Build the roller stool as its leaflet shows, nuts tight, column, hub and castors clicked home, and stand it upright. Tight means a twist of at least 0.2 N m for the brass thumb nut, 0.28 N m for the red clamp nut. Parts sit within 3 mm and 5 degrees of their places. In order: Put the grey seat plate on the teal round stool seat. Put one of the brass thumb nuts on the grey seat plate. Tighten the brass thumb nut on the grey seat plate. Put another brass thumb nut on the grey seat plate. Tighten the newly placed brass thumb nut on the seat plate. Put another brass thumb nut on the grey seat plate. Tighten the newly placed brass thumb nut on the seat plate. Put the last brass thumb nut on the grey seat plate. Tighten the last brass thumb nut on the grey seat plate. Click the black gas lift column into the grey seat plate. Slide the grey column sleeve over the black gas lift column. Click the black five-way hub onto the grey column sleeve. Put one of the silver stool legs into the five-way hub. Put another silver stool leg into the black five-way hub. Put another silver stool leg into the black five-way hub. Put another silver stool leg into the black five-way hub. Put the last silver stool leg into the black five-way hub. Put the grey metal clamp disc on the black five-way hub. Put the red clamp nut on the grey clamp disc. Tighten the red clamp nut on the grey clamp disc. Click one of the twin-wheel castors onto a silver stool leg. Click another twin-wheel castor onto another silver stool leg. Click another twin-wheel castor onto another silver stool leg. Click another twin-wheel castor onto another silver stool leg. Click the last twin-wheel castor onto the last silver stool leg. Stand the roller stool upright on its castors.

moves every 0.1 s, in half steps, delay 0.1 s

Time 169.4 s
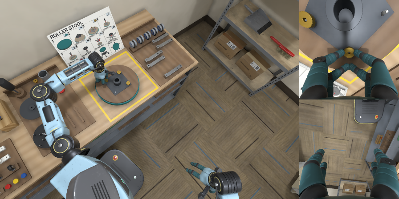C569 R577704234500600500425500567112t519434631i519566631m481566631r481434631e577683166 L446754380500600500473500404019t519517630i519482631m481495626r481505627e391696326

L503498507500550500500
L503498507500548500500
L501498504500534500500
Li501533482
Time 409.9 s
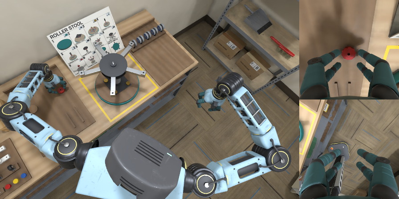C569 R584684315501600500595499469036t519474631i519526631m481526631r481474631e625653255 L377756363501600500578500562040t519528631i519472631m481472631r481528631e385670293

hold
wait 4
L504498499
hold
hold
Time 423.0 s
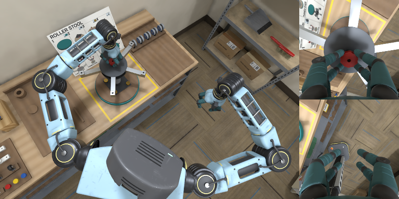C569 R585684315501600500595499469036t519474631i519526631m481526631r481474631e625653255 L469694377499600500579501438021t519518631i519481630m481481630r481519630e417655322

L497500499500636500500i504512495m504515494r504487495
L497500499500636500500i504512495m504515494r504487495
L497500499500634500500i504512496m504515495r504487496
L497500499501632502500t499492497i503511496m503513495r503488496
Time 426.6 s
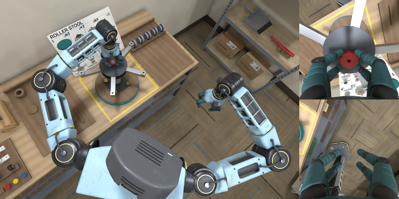C569 R585684315501600500595499469036t519474631i519526631m481526631r481474631e625653255 L468695377500600500403500477023t519519631i519480631m481481630r481519631e417654322

L499498498501604502500
L499498498500636500500
L499498498500648500500t500492498i500511497m500510497r500489497
L499498498500650500500t499492497i500513496m500512496r500488496
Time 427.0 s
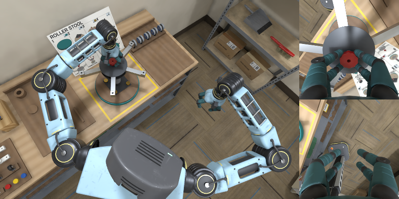C569 R585684315501600500595499469036t519474631i519526631m481526631r481474631e625653255 L468695377499600500403499524023t519519631i519479631m481480630r481519631e417654322

L499498496500650500500t499491497i500514495m500513496r500487496
L500498496501652502500
L500498496501652502500
L499498496500652500500
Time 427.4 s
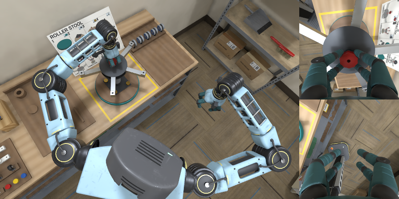C569 R585684315501600500595499469036t519474631i519526631m481526631r481474631e625653255 L469695377499600500466500594023t519518631i519479631m481481630r481519631e417655322

L499498496500652500500
L499498496500652500500e503496501
L499498498501652502500
L499498498501652502500
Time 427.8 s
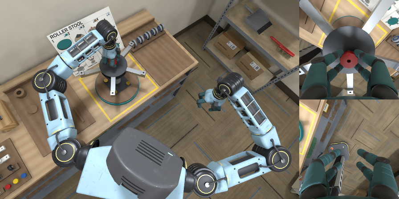C569 R585684315501600500595499469036t519474631i519526631m481526631r481474631e625653255 L469695377500600500551500586023t519518631i519480631m481481631r481519631e417655322

L499498498501652502500
L497498499498652501500
L497496499498652501500
L497496499500650500500
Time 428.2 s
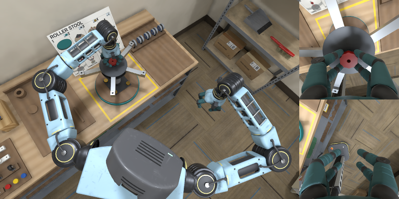C569 R585684315501600500595499469036t519474631i519526631m481526631r481474631e625653255 L469695377499600500597501526022t519518631i519480631m481480631r481519631e417655322

L497496499500650500500
L497496499500652500500
L497496499500652500500
L497496499500652500500
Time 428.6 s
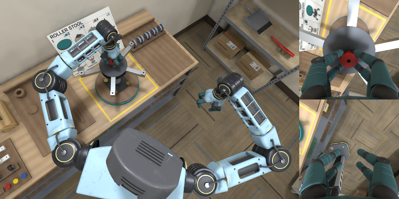C569 R585684315501600500595499469036t519474631i519526631m481526631r481474631e625653255 L469695377499600500575501433022t519518631i519480631m481481631r481519631e417655322

L499496498500652500500
L499496498500652500500
L500496500500622500500t500495498i500509497m500508497r500492497
L500496500500534500500t500499499i500502499m500502499r500498499e504492500
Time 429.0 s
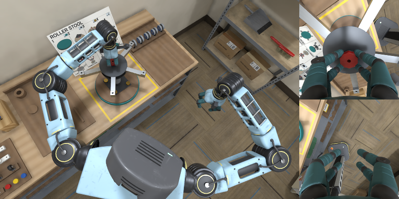C569 R585684315501600500595499469036t519474631i519526631m481526631r481474631e625653255 L468695377499600500507500400023t519518631i519480631m481481631r481519631e417656322

L499496498500442500500t500501500i500498500m500498500r500502500
L499496498502380499500t500503500i500496500m500496500r500503500
L499498498502354499500t500506500i500493500m500493500r500507500
L499500498502348499500t500510500i500491500m500490500r500510500
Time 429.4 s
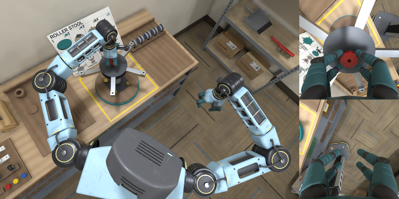C569 R585684315501600500595499469036t519474631i519526631m481526631r481474631e625653255 L469695377499600500525500403029t519522631i519477631m481477631r481522631e417655322

L499500498502346499500i500494500m500493500r500510500
L500498496502346499500t500504500m500496500r500505500
L500498496502346499500m500499500r500501500
L499498496501346497500
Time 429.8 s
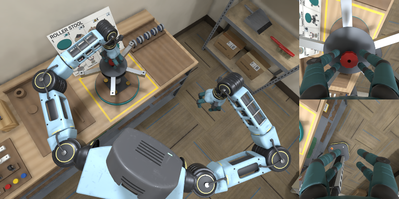C569 R585684315501600500595499469036t519474631i519526631m481526631r481474631e625653255 L469695377499600501591501459044t519531631i519470631m481470631r481531631e417655322

L499500496501346497500
L499500498500346500500
L499500498500346500500e504494500
L499498498500346500500
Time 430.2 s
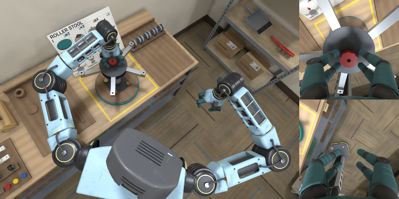C569 R585684315501600500595499469036t519474631i519526631m481526631r481474631e625653255 L469695377499600500589500546044t519530631i519470631m481470631r481530631e417655322

L499498496502344499500
L499498496502344499500
L499498498502346499500
L499498498502346499500
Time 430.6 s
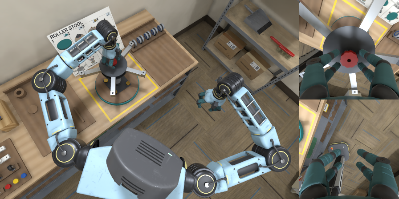C569 R585684315501600500595499469036t519474631i519526631m481526631r481474631e625653255 L469695377499600501519500598044t519530631i519470631m481470631r481530631e417654322

L499498498499346498500
L499500498499346498500
L499500498499346498500
L499500496502346499500
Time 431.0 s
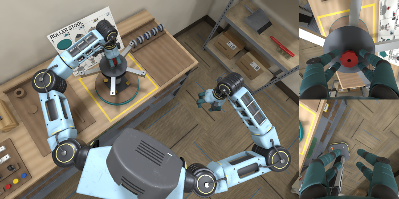C569 R585684315501600500595499469036t519474631i519526631m481526631r481474631e625653255 L469695377499600500435500576044t519530631i519470631m481470631r481530631e417655322

L499498496502346499500t500492500i500508500m500508500r500492500e503490501
L499498496502346499500t500488500i500511500m500512500r500488500
L499498498500360500500t500488500i500511500m500511500r500488500
L497500499500406500500t500498500i500502500m500502500r500498500
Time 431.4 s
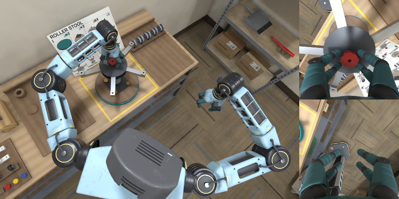C569 R585684315501600500595499469036t519474631i519526631m481526631r481474631e625653255 L469695377499600501400499508032t519524631i519476631m481476631r481525631e417654321

L499500498499452498500t500499499i500503499m500503499r500495498
Lt500495498i500508497m500509497r500490496
Lt500495498i500507497m500508497r500492497
Li500506498r500494498
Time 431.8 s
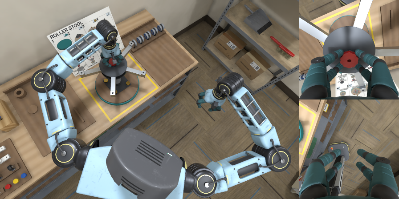C569 R585684315501600500595499469036t519474631i519526631m481526631r481474631e625653255 L469695377499600500406499467024t519520631i519480630m481480630r481520630e417654321

Lr500493498
L499496496500536500500t500495498i500508498m500508497r500491497
L499496496500584500500t500494498i500510497m500510497r500490497
L499498496501624502500t500496499i500507498m500507498r500493498
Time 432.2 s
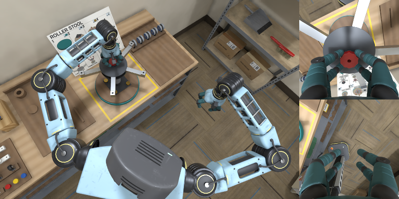C569 R585684315501600500595499469036t519474631i519526631m481526631r481474631e625653255 L469695377500600500403500477023t519520630i519480630m481481630r481520630e417654321

L499496498501644502500
L499496496501652502500i500508497m500508497r500491497
L499498498498654501500t499494498i500510497m500510497r500489496
L499498498498654501500
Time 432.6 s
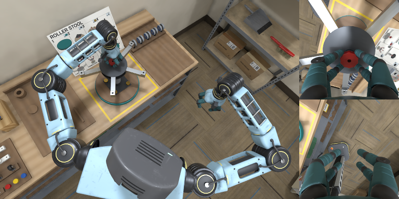C569 R585684315501600500595499469036t519474631i519526631m481526631r481474631e625653255 L469695377499600500424499565023t519520630i519480630m481481630r481520630e417654322

L499496498500654500500
L499496498500654500500r500490497
L499496498500656500500
L501496497500656500500
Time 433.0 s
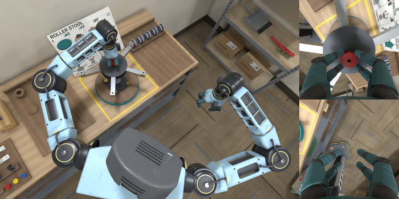C569 R585684315501600500595499469036t519474631i519526631m481526631r481474631e625653255 L469695377500600500503500600023t519519630i519480630m481481630r481520630e417655322

L500496496500654500500
L500496496500654500500
L499496498501654502500e502494499
L501496497501654502500
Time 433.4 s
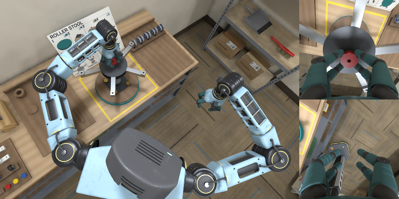C569 R584684315501600500595499469036t519474631i519526631m481526631r481474631e625653255 L469695377499600500580501560023t519519630i519480630m481481630r481520630e417655322

L499496498500654500500
L499496498500654500500
L499496498500656500500
L499496496500656500500
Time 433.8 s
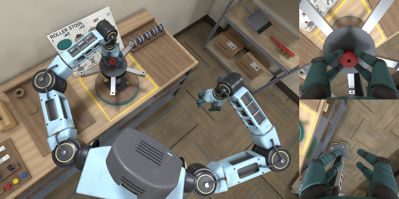C569 R585684315501600500595499469036t519474631i519526631m481526631r481474631e625653255 L469695377499600500597501475023t519519630i519480630m481480630r481520630e417655322

L500496496500654500500
L501496497498654501500
L501496497498654501500
L499496498500654500500
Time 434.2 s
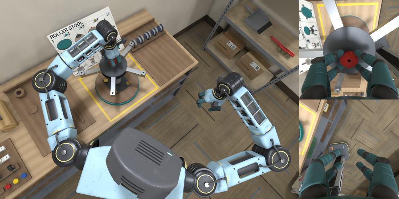C569 R584684315501600500595499469036t519474631i519526631m481526631r481474631e625653255 L469695377499600500551500414023t519519630i519480630m481481630r481520630e417655322

L499496498500652500500t500495499m500509497r500491497
L499496498500584500500t500498500i500504499m500504499r500496499
L500496496500486500500t500501500i500499500m500499500r500501500
L500496496500404500500t500502500i500497500m500497500r500502500e502492499
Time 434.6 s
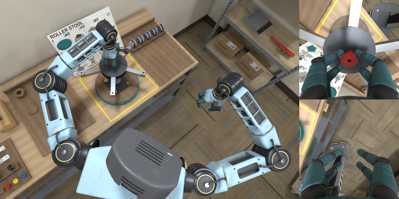C569 R585684315501600500595499469036t519474631i519526631m481526631r481474631e625653255 L469695377500600500489500401024t519521630i519480630m481480630r481521630e417656322

L500496496500364500500t500504500i500495500m500495500r500504500
L499498496502350499500t500508500i500492500m500492500r500508500
L499500496502346499500i500491500m500492500r500509500
L499500498502346499500i500494500m500495500r500506500
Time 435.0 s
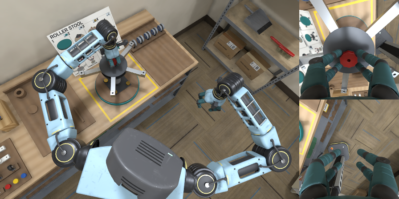C569 R585684315501600500595499469036t519474631i519526631m481526631r481474631e625653255 L469695376499600500565501424039t519528630i519473630m481472631r481527631e417655322

L499500498502346499500
L499500498502346499500t500501501i500500501
L499500496502346499500i500500501
L499498496501346497500
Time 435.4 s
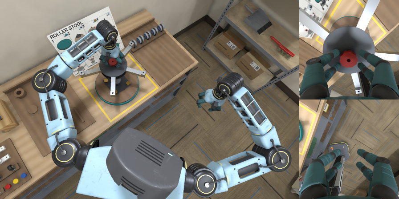C569 R585684315501600500595499469036t519474631i519526631m481526631r481474631e625653255 L469695377499600501600501503044t519530631i519470631m481470631r481530630e417655322

L499498496501346497500r500500501
L499498498499346498500e504492500
L499500498500346500500
L499498498500346500500
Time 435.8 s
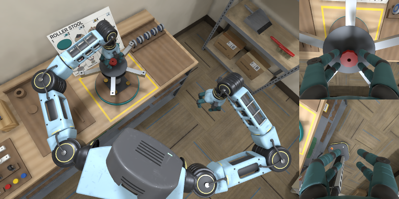C569 R585684315501600500595499469036t519474631i519526631m481526631r481474631e625653255 L469695377500600500568500573044t519530631i519470631m481470631r481530631e417655322

L499498498500346500500
L499498496502346499500
L499500496502346499500
L499500496500346500500
